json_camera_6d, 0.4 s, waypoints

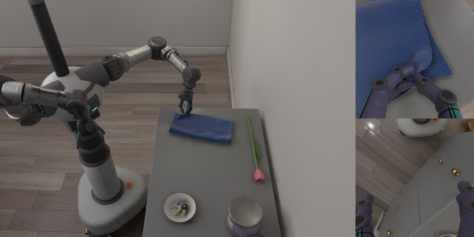R -304 69 1103, 4 69 72, 74 -50 44, 83, tips 0 -50 96, 8 49 97, -8 49 97. L 25 -25 1394, -19 94 29, -80 -32 51, 0, tips 0 1 96, 8 -6 98, -8 -7 95. Camera 1009, -4 -69 -72
{"right": {"position": [-0.304, 0.069, 1.103], "rotation": [-0.670, -0.514, 0.535, 0.741, -0.503, 0.444], "gripper": 0.083, "thumb": [0.000, -0.050, 0.096], "index": [0.008, 0.049, 0.097], "middle": [-0.008, 0.049, 0.097]}, "left": {"position": [0.025, -0.025, 1.394], "rotation": [-0.574, 0.131, -0.808, -0.796, -0.321, 0.513], "gripper": 0.000, "thumb": [0.000, 0.001, 0.096], "index": [0.008, -0.006, 0.098], "middle": [-0.008, -0.007, 0.095]}}

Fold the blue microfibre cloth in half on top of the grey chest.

{"right": {"position": [-0.304, 0.069, 1.103], "rotation": [-0.670, -0.514, 0.535, 0.741, -0.504, 0.444], "gripper": 0.083, "thumb": [0.000, -0.050, 0.096], "index": [0.008, 0.049, 0.097], "middle": [-0.008, 0.049, 0.097]}, "left": {"position": [0.025, -0.025, 1.395], "rotation": [-0.574, 0.131, -0.808, -0.796, -0.321, 0.513], "gripper": 0.000, "thumb": [0.000, -0.028, 0.067], "index": [0.008, 0.023, 0.078], "middle": [-0.008, 0.013, 0.083]}}
